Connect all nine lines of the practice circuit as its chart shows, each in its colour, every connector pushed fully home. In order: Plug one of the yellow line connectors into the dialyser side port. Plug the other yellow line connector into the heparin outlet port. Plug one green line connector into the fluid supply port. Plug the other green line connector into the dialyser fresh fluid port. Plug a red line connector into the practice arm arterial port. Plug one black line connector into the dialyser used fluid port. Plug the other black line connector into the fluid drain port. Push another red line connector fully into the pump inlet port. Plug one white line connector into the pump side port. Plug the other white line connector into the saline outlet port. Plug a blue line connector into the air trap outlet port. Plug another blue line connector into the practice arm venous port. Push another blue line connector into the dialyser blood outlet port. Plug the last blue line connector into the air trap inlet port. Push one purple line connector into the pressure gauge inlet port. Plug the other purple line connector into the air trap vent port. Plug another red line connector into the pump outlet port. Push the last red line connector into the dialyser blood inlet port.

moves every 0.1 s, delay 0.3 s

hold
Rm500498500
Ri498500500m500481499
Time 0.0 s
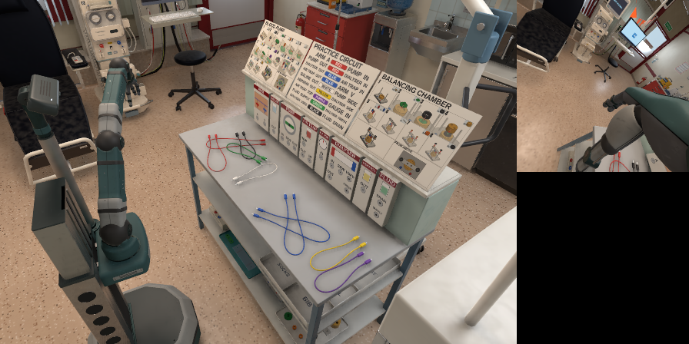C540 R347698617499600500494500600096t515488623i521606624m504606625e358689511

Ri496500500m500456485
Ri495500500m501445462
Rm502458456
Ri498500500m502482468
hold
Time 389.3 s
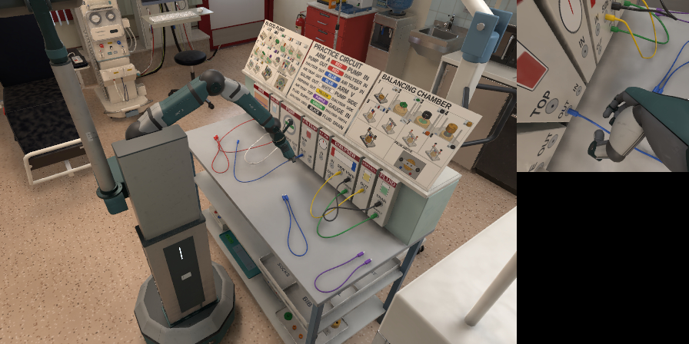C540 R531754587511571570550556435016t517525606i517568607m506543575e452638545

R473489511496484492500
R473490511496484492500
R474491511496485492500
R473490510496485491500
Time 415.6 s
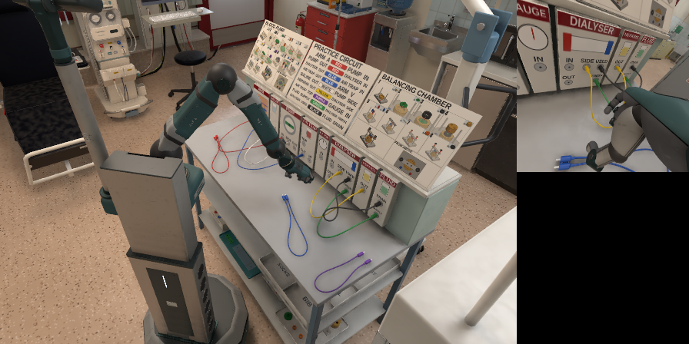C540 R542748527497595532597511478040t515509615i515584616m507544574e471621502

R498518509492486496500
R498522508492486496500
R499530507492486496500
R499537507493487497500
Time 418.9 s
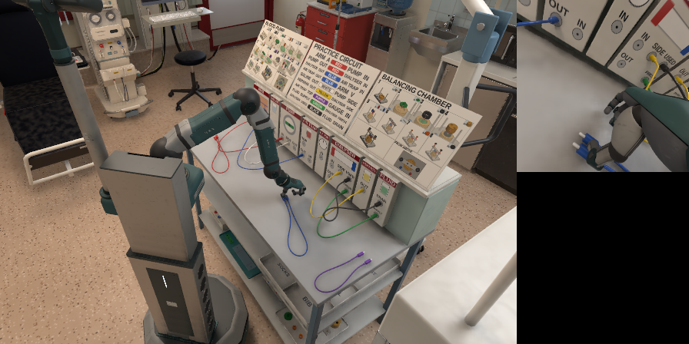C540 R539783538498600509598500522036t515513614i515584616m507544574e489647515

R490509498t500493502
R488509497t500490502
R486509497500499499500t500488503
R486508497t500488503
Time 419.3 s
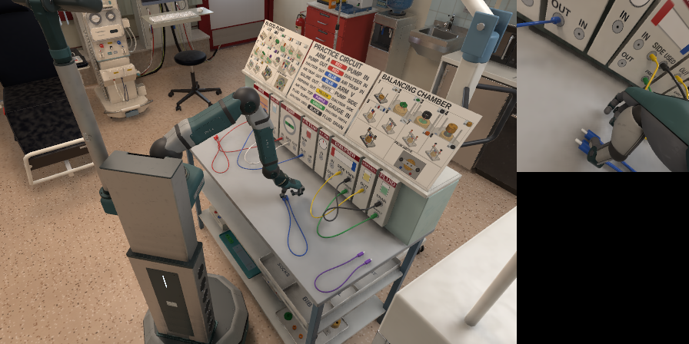C540 R537783537498600509598500522032t515517613i515584616m507544574e489646515

R489501498t500499500
R490501497
R494501498t500502499
R498501499500500500500
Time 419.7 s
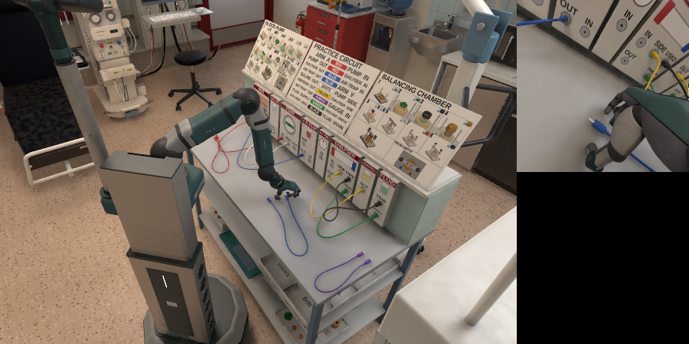C540 R532785536498600508597500523043t515507616i515584616m507544574e489647515

hold
R500500500
Rt500504497i501495493
R502496500t501513492i502488492
R503493500i502489493
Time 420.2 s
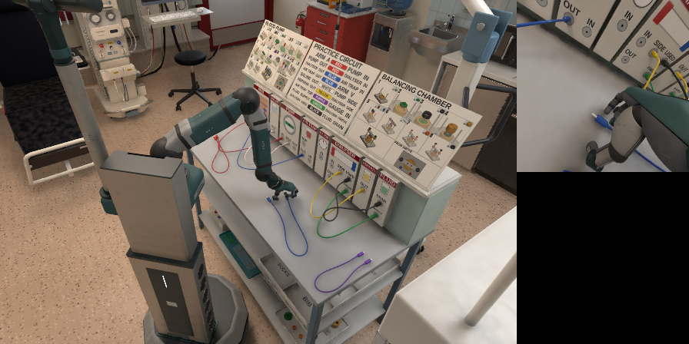C540 R530785536498600508597500523040t515509615i515584616m507544574e488646515

R504493500t501509494i501490497
R505497501t501506498
R504502501t500504499i500498499
R502507501t501508498i501495498m500500498
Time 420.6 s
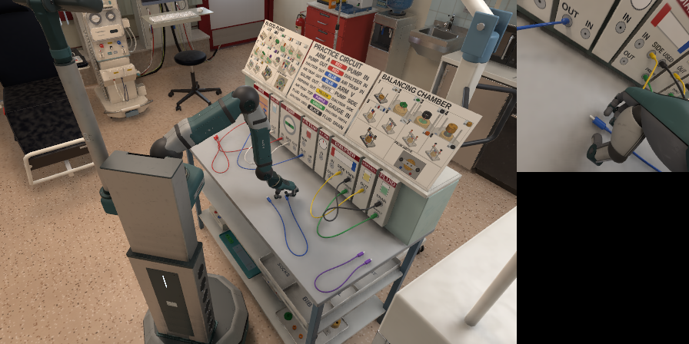C540 R531783536499600508597499523021t516522607i517572608m507544574e488645515

R501509500t500501500i500499500m499500500
R500509500t500503499i501493499m500500499
R500509500t500498501i500501501m500500501
R500507500m500500501
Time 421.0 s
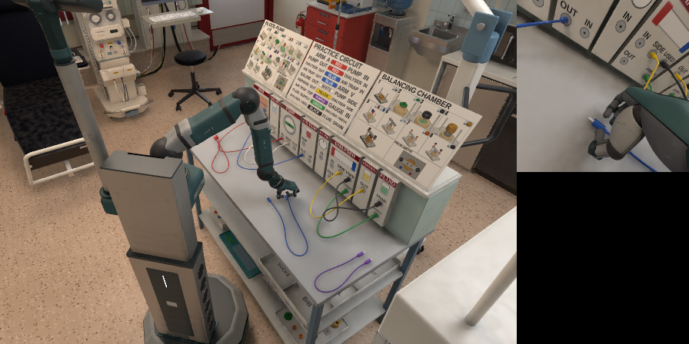C540 R533785536499600508597500523012t517528605i518567606m506544573e489647515

R500504500t500498501
hold
Rt500498501
Ri499501501
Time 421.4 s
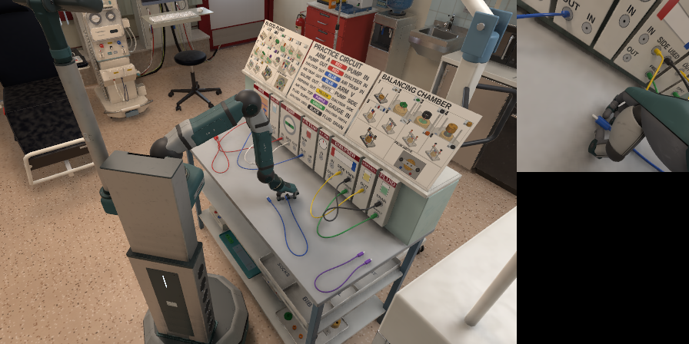C540 R533788536499600508597499523013t517527606i518567607m506544574e490649516

Rt501504501i500496501
hold
Ri501495500
R500502501t500503500i500495500
Ri501495500
Rt500502500i500495500
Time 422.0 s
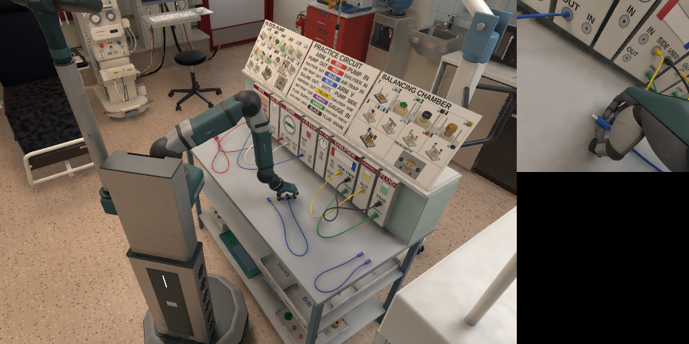C540 R533787536499600508597499523009t518530607i518564608m506544574e490649516

Rt500502500i500495500
Rt500503500i500495500
Rt500500499i500499499
Rt501503498i501497498m500500498
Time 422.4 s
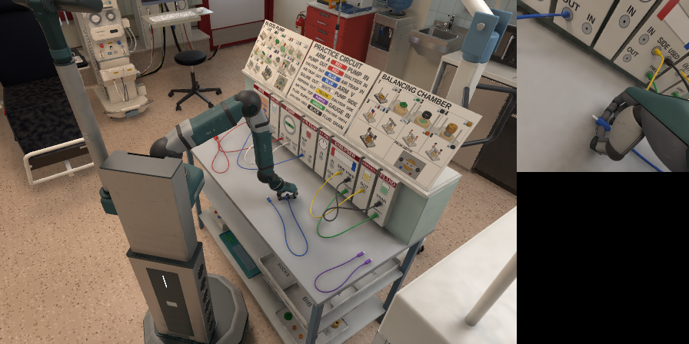C540 R533787537499600508597499523004t517532606i518558608m506544574e490649516

Rt501506496i501494496m500500497
Rm500500497
Rt500507497i501493497m500500497
Rt500506498m500500497
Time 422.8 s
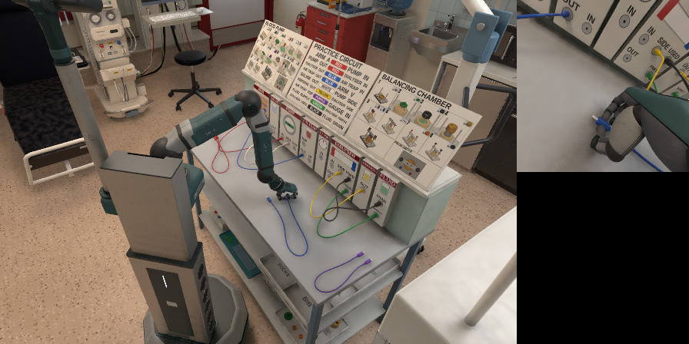C540 R533788537499600508597499523002t518533605i519557607m506544572e490650516

Rm500500497
Rm500500497
hold
Rm500500497
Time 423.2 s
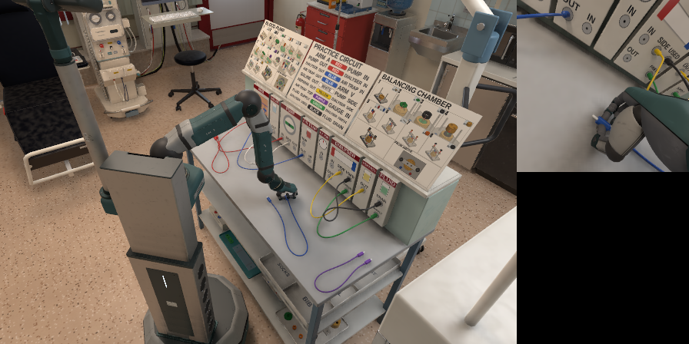C540 R533788537499600508597499523002t518534606i519557607m506544569e490650516

hold
R500502500503504501500m500500497
R500502500506508501500
R500503499508511501500
R500504499510513501500m500501499
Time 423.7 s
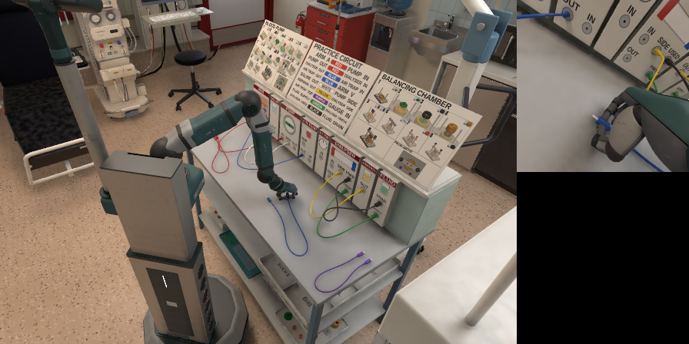C540 R533788537498599510598499521001t517534606i519557607m506544565e490650516

R499504499510513501500
R499504499510513501500
R499504500511513500500
R499505500512513499500
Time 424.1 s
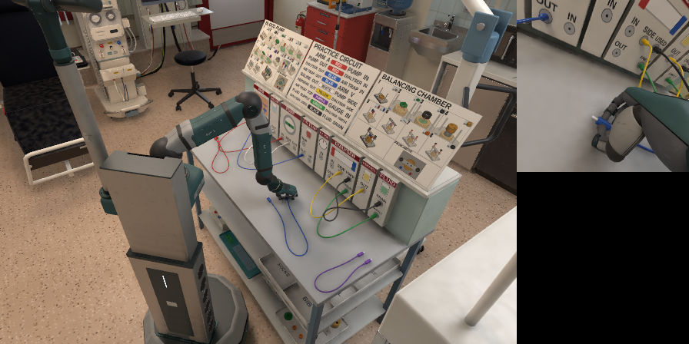C540 R533788537500597523600499503001t517535605i519557607m506545563e491651515

R499505500512512499500
R499505500512512499500
R499505500512511498500
R499505500512511497500
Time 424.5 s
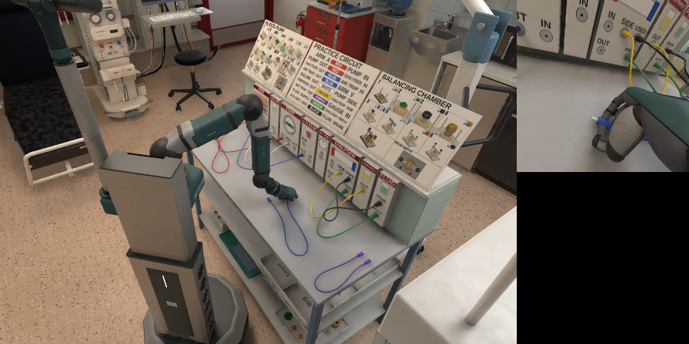C540 R533788537507592538599499485001t517535605i519558607m506545563e492653515

R499505500511509497500
R499505500510508497500
hold
hold
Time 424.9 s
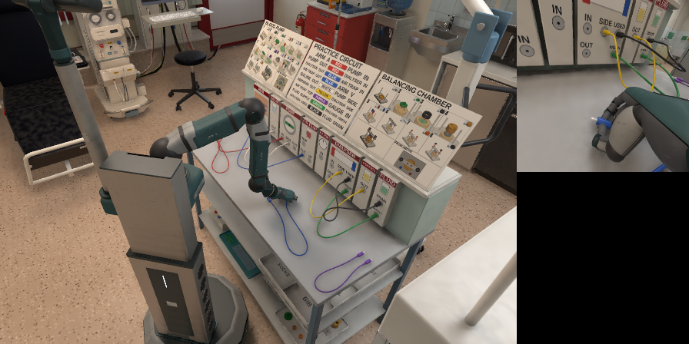C540 R533787538518583553595499469001t517535605i519558607m506545563e494657515

R499504501501501500500
hold
R500504500500500500500
hold
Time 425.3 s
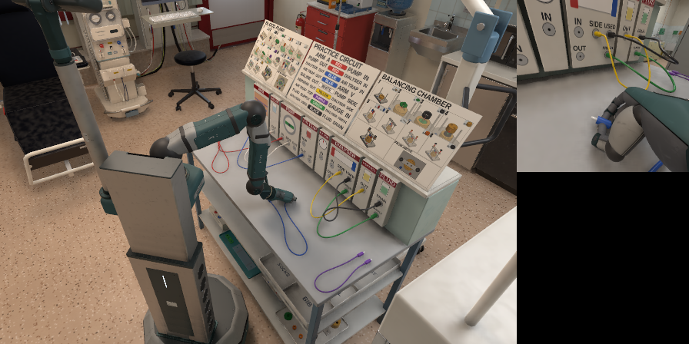C540 R533787538520581555594500466000t518536604i519556606m506545563e494659515

hold
hold
R500504501i501493498
hold
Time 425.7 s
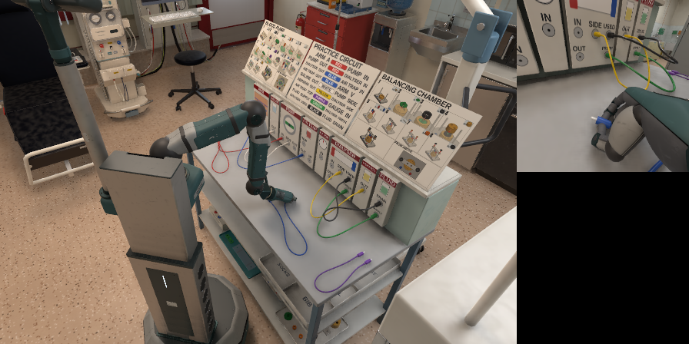C540 R533787538521581555594499466000t518535605i519557606m506545563e494659515

Rt501507498i502491497
Rt502513494i503486493m500500501
Rt502517491i504482489
hold
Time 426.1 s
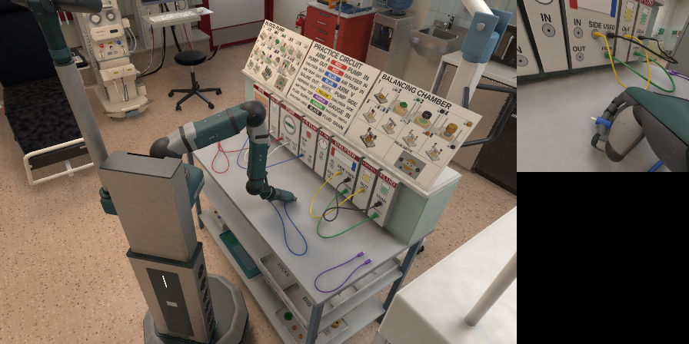C540 R533787538521581555594499466001t518535605i519557607m506545563e494659515

Rt502518491m500500499
hold
hold
hold
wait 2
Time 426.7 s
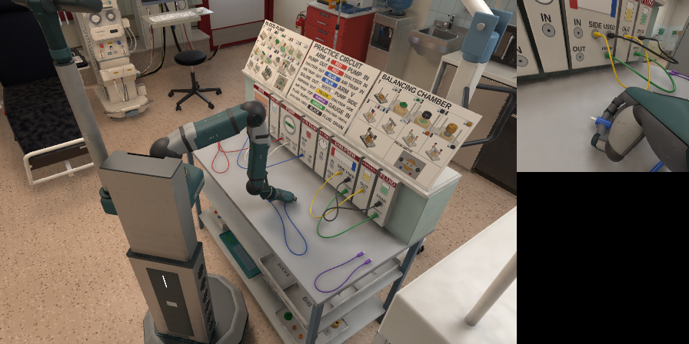C540 R533787538521581556594499466001t518535605i519556606m506545563e494659515

R500498501501501500500
R501490501502502500500
R504479502504503500500
R507470503506505501500
R514465508509507505500
R521465514510509509500
R524470516510510511500
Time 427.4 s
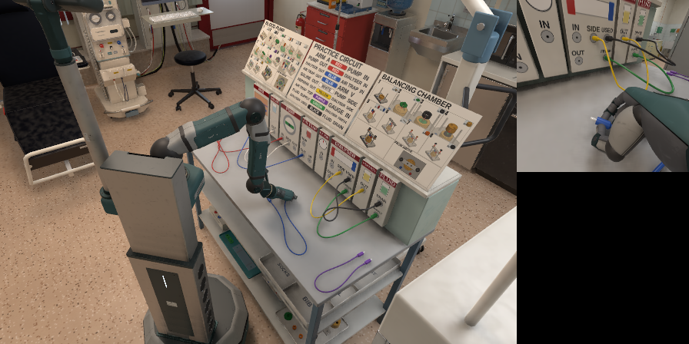C540 R534781538522578558593501463000t518535605i519556607m506545563e492652515

R525477515508510512500
R526485512507510513500
R527492510506511514500
R528499509505512514500
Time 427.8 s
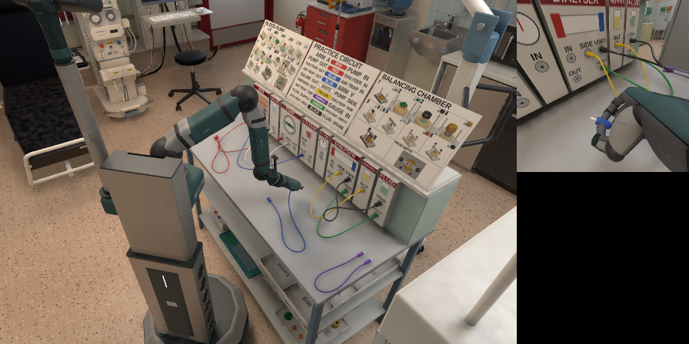C540 R544767545520572566584522451000t518535605i519556607m506545563e485640514

R530504508504512514500
R531507506504512513500
R533508504503512513500
R534511503502510512500
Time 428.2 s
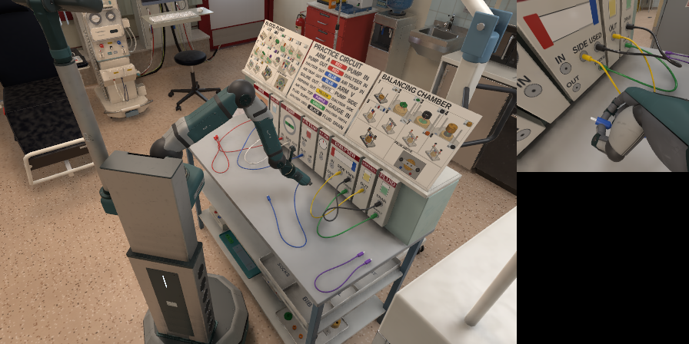C540 R555765549517570569571540442000t518535605i519556607m506545563e486641515

R534512502501508510500
R529512501500506507500
R522509500500504504500t502519489i504482489
R512504500
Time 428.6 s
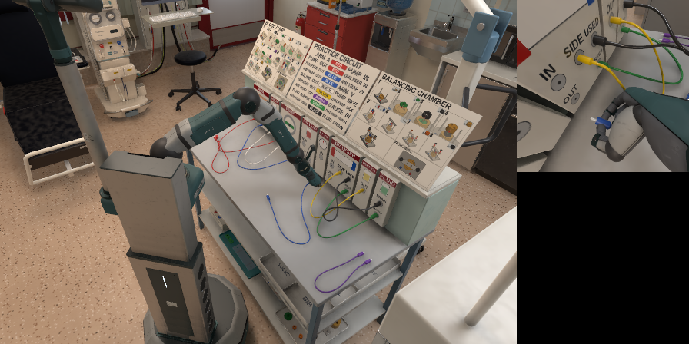C540 R569769552516571569552554433000t518535605i519556607m506545563e491651516

R504501500
hold
hold
R502500502
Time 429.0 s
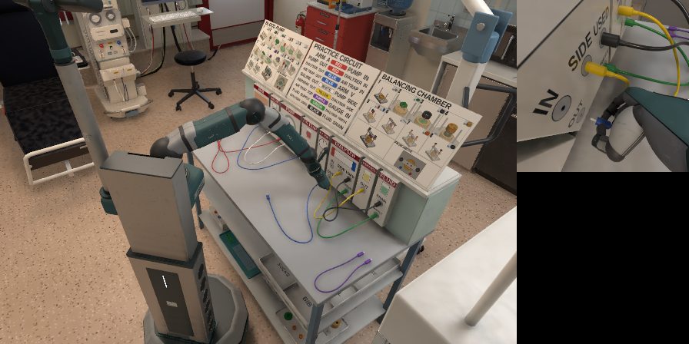C540 R577772552515572568545556431000t517535605i519556607m506545563e493657516

R504500504
R504500506
R504500505
R504500505
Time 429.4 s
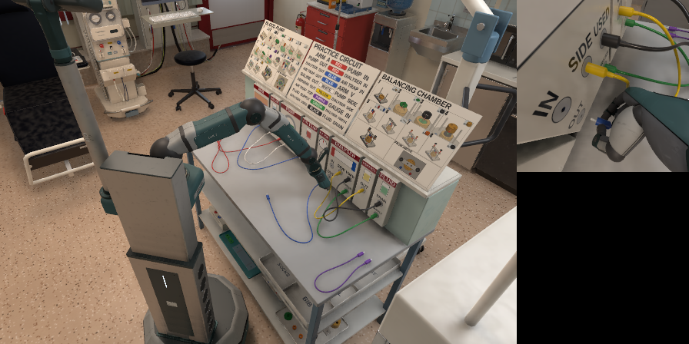C540 R577772553515571568546556431000t517535605i519556607m506545563e494658516

R505499505
R505499504
R505499503500500501500
R504499503
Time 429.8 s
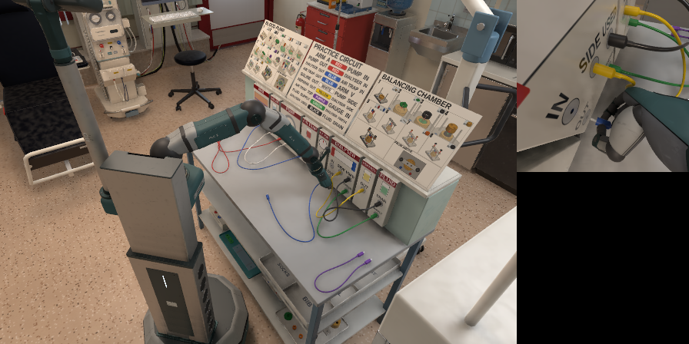C540 R579772555515571569545557431000t517535605i519556607m506545563e494660517

R503499503
R503499502
hold
hold
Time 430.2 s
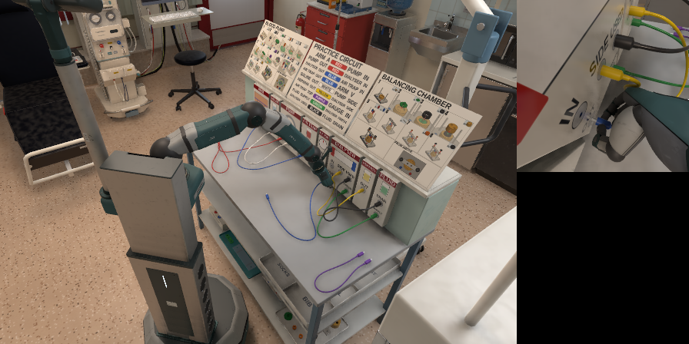C540 R580772556515571569545557431000t517535605i519556607m506545563e494661517

hold
R501499502
R501499502
R501497503
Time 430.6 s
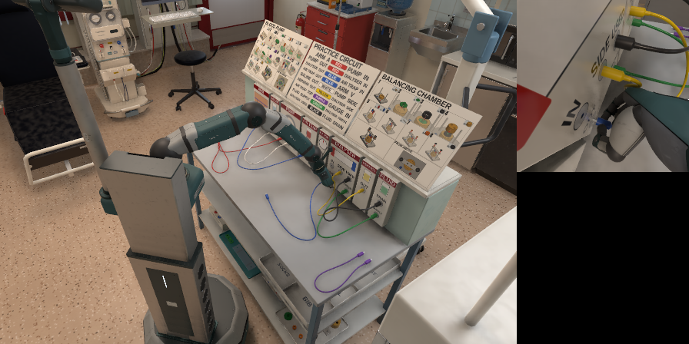C540 R581772556515571569545557431000t516535605i519556607m506545563e494661517

R502495504
R503495505
R504495505500499499500
R505496506
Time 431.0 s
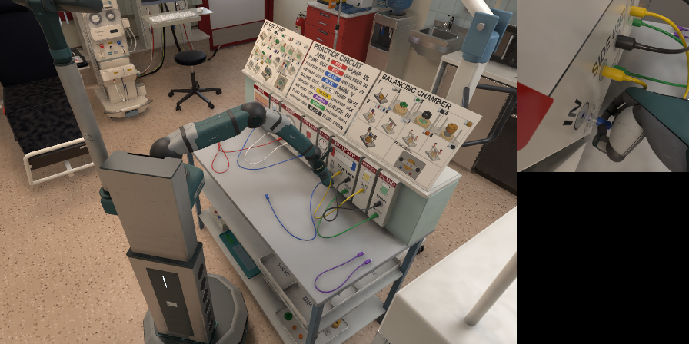C540 R581772556515571569544557431000t517536605i518557608m506545563e494661517

R507496508
R508496508
R507496507
R506496507500499499500
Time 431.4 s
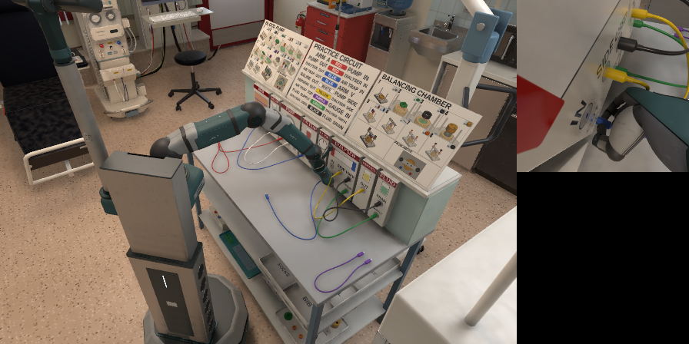C540 R581771557515571569544557431000t517536605i518558608m506545563e494662518

hold
hold
hold
R504497505t502508496i502488494
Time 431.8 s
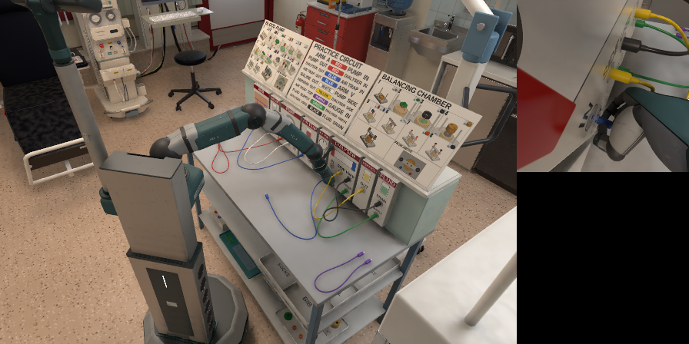C540 R582771558514571569544557431000t516538604i518559608m506545563e495663518

R502497504500500500500t500499500i500499500
R501497503t500498501i500501500
R500497502t500495502i500502500
R499498501t499490502i499507499m500499503
R498499500t500491502i499506498m500497505
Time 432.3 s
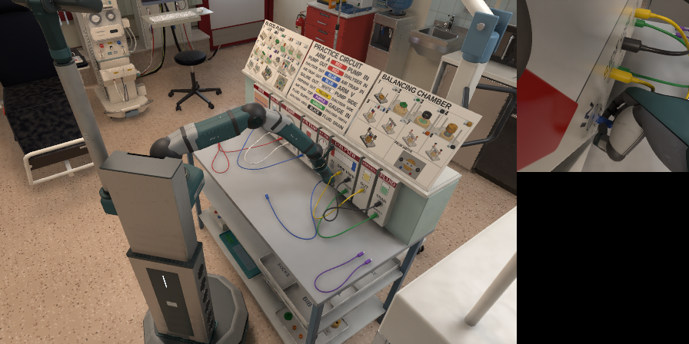C540 R582771558514571569544558431002t516537604i518563609m506545563e494662518

Rt501494501i500505497m500499510
R500501498t501497500i500501499m500500509
Ri500499500m500501508
Rm500501506
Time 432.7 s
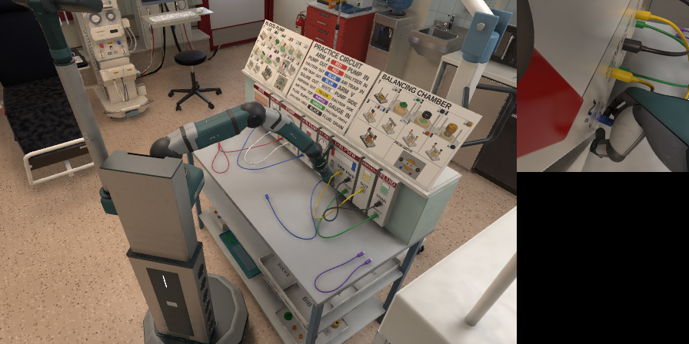C540 R582770558514571569544557431014t516527607i517569607m506542569e494662518

R499500500t500498500i500500501m500502506
R496496495500501500500t500499500m499502506
R492491490
R482482488m499500500
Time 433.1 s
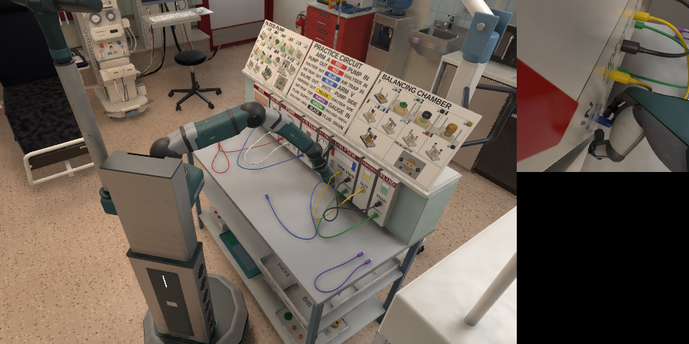C540 R581770557514571569544557431016t517526606i517569608m507544576e494661518

R471475489m500500498
R461471489499498500500
R456471489499496499500m501500498
R456474489497491497500m500499498
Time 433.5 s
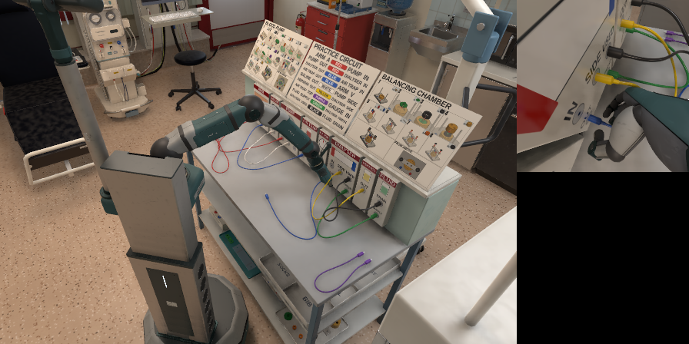C540 R574763553515571568544557431017t517525606i517569608m506544577e490650515

R458477489495487496500
R463481490494484495500
R467485491493483494500m500500499
R469488492493483494500
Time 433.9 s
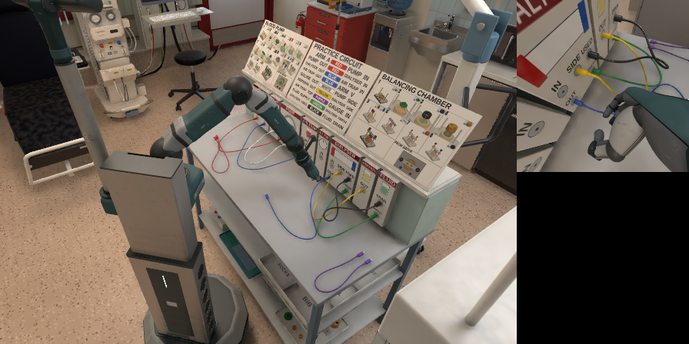C540 R554751547510574567557551435016t517525606i517569608m506544575e479632512

R471489492493483494500
R473491493492483494500
R473495494492484494500
R474499494492484494500
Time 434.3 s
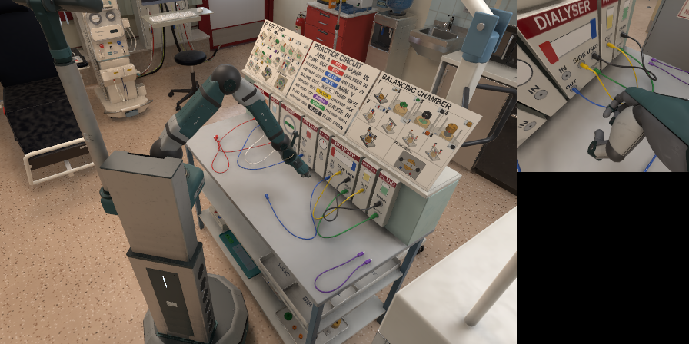C540 R542746543502579561574540445016t517525606i517569608m506544574e471622508

R475503493492484493500
R476506493492484493500
R476509493492485493500
R475512493492485493500
